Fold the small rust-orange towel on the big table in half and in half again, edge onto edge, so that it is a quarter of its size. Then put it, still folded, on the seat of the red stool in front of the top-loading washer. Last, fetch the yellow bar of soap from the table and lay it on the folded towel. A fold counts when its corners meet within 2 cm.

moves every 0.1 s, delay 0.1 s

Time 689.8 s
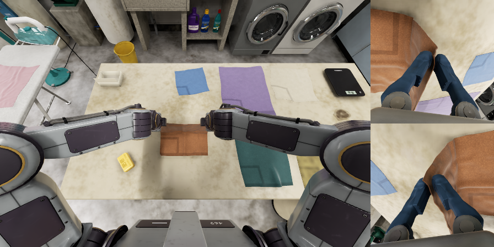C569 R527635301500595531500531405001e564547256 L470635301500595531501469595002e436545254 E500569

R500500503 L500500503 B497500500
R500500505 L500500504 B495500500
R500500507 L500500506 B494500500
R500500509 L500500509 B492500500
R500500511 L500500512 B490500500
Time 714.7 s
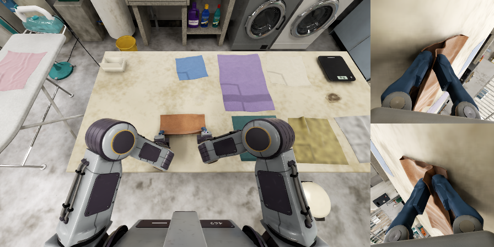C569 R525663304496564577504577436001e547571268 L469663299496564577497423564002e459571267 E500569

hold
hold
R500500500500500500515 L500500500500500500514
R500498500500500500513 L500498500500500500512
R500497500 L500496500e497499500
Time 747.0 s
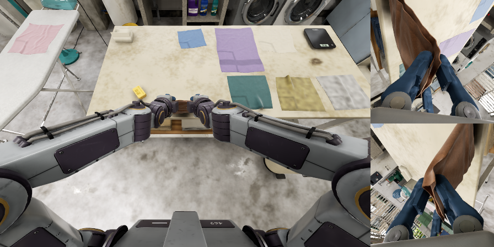C569 R508608315476572565500567426002e556534243 L488608315524572565499433574002e445532240 E500569

R500481479494500500500 L500480479494500500500
R500486481 L500485481
R500489485497500499500 L499489485497500500500
R500493490 L500494490
R500497495498500500500 L500497495
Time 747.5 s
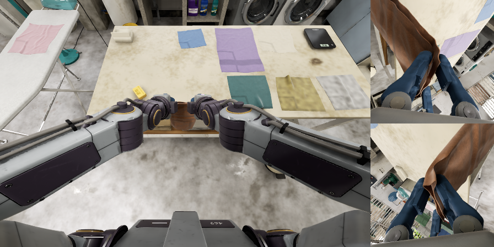C569 R508602308476576561500563422002e558530237 L488601308524576561499437578002e442529234 E500569

hold
hold
hold
L499500500
hold
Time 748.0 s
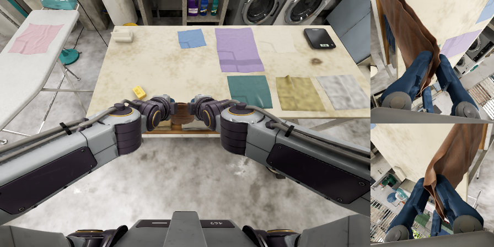C569 R508601308476576560500562421002e559530237 L488601308524576560499438578002e442528233 E500569

hold
hold
hold
hold
hold
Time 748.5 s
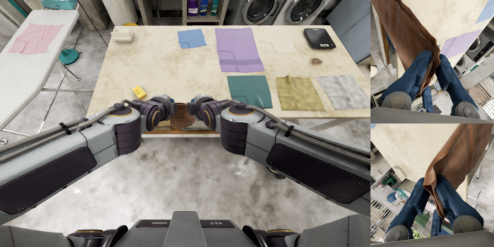C569 R508601308476576560500562421002e559530237 L488601308524576560499438578002e442528233 E500569

hold
hold
hold
hold
hold
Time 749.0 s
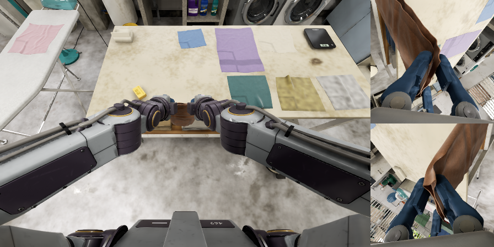C569 R508601308476576560500562421002e559530237 L488601308524576560499438578002e442528233 E500569

hold
hold
hold
hold
hold
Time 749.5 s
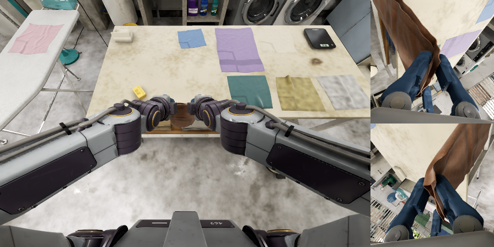C569 R508601308476576560500562421002e559530237 L488601308524576560499438578002e442528233 E500569

hold
hold
hold
hold
hold
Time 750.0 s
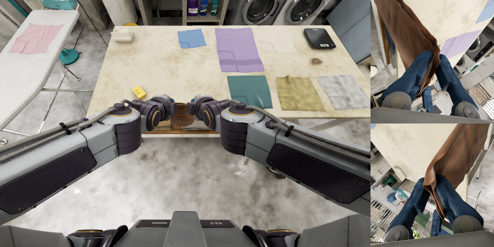C569 R508601308476576560500562421002e559530237 L488601308524576560499438578002e442528233 E500569

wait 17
R501507499498500500500 L500507499498500500500
R501515497497500500500 L500515497496500500500e499505509
R501525495494500500500 L500526495494500500500e499508514
R500533493492500500500 L500533493492500500500
R500539492491500500500 L499539492491500500500
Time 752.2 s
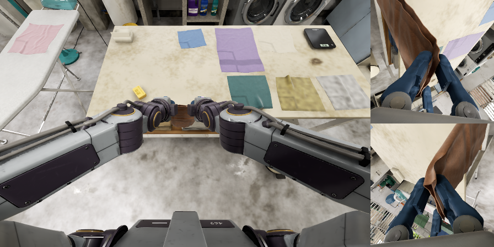C569 R508606307476579557500559419002e558532240 L488606307524579557499441581002e442530237 E500569

R500543493490500500500 L499543493490500501500
R501545496490500500500 L499545496489500500500
R501545500489500500500 L500545499489500500500
R501545503489500500500 L500545503489500500500
R501545505489500500500 L500545505490500500500
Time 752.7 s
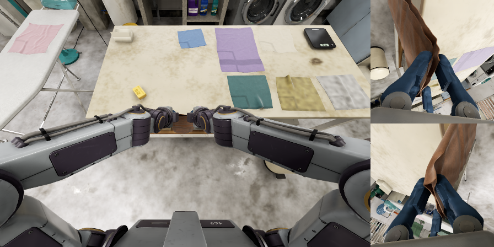C569 R508624305476586545500547412002e556539249 L488624305524586545499454589002e444537247 E500569

R501545506490500500500 L500545506490501500500
R501544508490500500500e495531527 L499544508490500500500
R500539514490500500500e495532525 L499539514490500500500
R500533522490500500500e494533523 L499533522490500500500
R500523531491500500500 L499523531491500500500
